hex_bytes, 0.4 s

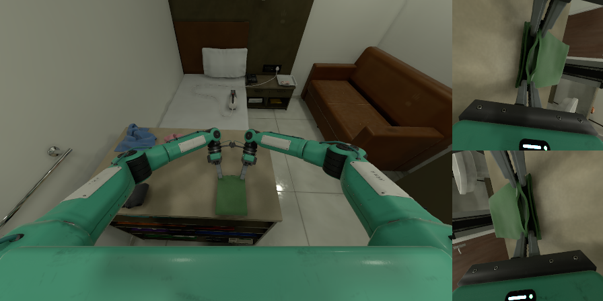R 82 676 389, -26 69 -68, 3 71 71, 5. L -30 676 396, 20 69 -70, -3 -71 -71, 5. Base. Head 0 50. Camera 1507, 0 77 64, 100 0 0

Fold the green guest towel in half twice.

7FE7C87F5800800800D528048387F3800800800D45800800800800800
